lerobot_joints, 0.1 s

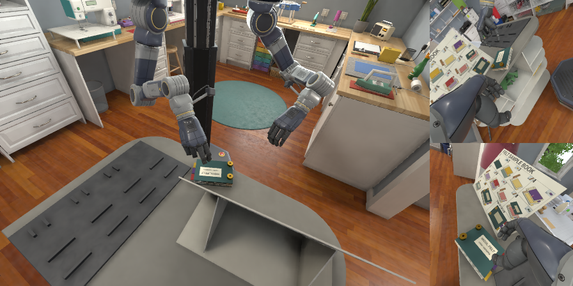R joints 51 16 -73 113 11 -75 26, 456 -73 112, 4 23 -97, 99 11 6, 40, tips 15 19 125, 24 74 125, 6 74 125, -10 41 66, -22 39 59. L joints 80 44 -82 102 76 -82 -54, 404 231 104, 0 0 -100, -37 93 0, 41, tips 15 -19 124, 21 -75 125, 4 -74 125, -12 -75 121, -28 -76 109. Torso joints 567. Base. Camera 901 -167 597, -70 20 -69, 21 97 7
{"right_j1.pos": 51.1, "right_j2.pos": 15.5, "right_j3.pos": -73.3, "right_j4.pos": 113.1, "right_j5.pos": 11.4, "right_j6.pos": -74.5, "right_j7.pos": 26.3, "right_grip.pos": 41, "right_thumb_x.pos": 15.1, "right_thumb_y.pos": 19.4, "right_thumb_z.pos": 124.5, "right_index_x.pos": 23.6, "right_index_y.pos": 74.4, "right_index_z.pos": 125.2, "right_middle_x.pos": 6.5, "right_middle_y.pos": 73.8, "right_middle_z.pos": 124.8, "right_ring_x.pos": -9.9, "right_ring_y.pos": 40.6, "right_ring_z.pos": 65.9, "right_little_x.pos": -21.7, "right_little_y.pos": 39.3, "right_little_z.pos": 59.2, "left_j1.pos": 80.2, "left_j2.pos": 44.3, "left_j3.pos": -82.2, "left_j4.pos": 101.9, "left_j5.pos": 75.6, "left_j6.pos": -81.8, "left_j7.pos": -54.2, "left_grip.pos": 42, "left_thumb_x.pos": 15.4, "left_thumb_y.pos": -18.9, "left_thumb_z.pos": 124.3, "left_index_x.pos": 20.8, "left_index_y.pos": -74.6, "left_index_z.pos": 125.2, "left_middle_x.pos": 3.8, "left_middle_y.pos": -74.4, "left_middle_z.pos": 125.0, "left_ring_x.pos": -12.3, "left_ring_y.pos": -74.7, "left_ring_z.pos": 121.2, "left_little_x.pos": -27.9, "left_little_y.pos": -76.4, "left_little_z.pos": 108.9, "t1.pos": 567.3, "forward.pos": 0.0, "left.pos": 0.0, "turn_left.pos": 0.0}

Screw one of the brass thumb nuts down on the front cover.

{"right_j1.pos": 50.8, "right_j2.pos": 15.8, "right_j3.pos": -73.1, "right_j4.pos": 113.0, "right_j5.pos": 11.4, "right_j6.pos": -74.6, "right_j7.pos": 26.7, "right_grip.pos": 41, "right_thumb_x.pos": 15.2, "right_thumb_y.pos": 19.5, "right_thumb_z.pos": 124.5, "right_index_x.pos": 23.5, "right_index_y.pos": 74.4, "right_index_z.pos": 125.2, "right_middle_x.pos": 6.5, "right_middle_y.pos": 73.8, "right_middle_z.pos": 124.8, "right_ring_x.pos": -9.9, "right_ring_y.pos": 40.6, "right_ring_z.pos": 66.0, "right_little_x.pos": -21.4, "right_little_y.pos": 39.7, "right_little_z.pos": 59.1, "left_j1.pos": 80.2, "left_j2.pos": 44.3, "left_j3.pos": -82.2, "left_j4.pos": 101.8, "left_j5.pos": 75.6, "left_j6.pos": -81.8, "left_j7.pos": -54.2, "left_grip.pos": 42, "left_thumb_x.pos": 15.5, "left_thumb_y.pos": -19.0, "left_thumb_z.pos": 124.3, "left_index_x.pos": 20.8, "left_index_y.pos": -74.5, "left_index_z.pos": 124.9, "left_middle_x.pos": 3.8, "left_middle_y.pos": -74.3, "left_middle_z.pos": 124.9, "left_ring_x.pos": -12.2, "left_ring_y.pos": -74.7, "left_ring_z.pos": 121.2, "left_little_x.pos": -28.3, "left_little_y.pos": -75.9, "left_little_z.pos": 109.4, "t1.pos": 567.3, "forward.pos": 0.5, "left.pos": 1.6, "turn_left.pos": -0.2}
